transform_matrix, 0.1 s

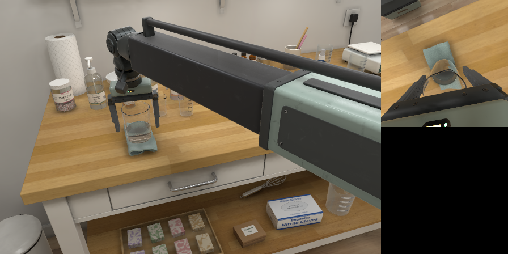R 887 332 956, 10 -2 -99, 12 99 -1, 107. Camera 92 374 1407, 83 -22 -51, -27 -96 -4
matrix: -0.988 0.120 0.102 0.887 0.118 0.993 -0.022 0.332 -0.104 -0.010 -0.994 0.956; gripper: 0.107

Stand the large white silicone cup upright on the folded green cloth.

matrix: -0.987 0.120 0.103 0.887 0.118 0.993 -0.023 0.332 -0.105 -0.010 -0.994 0.961
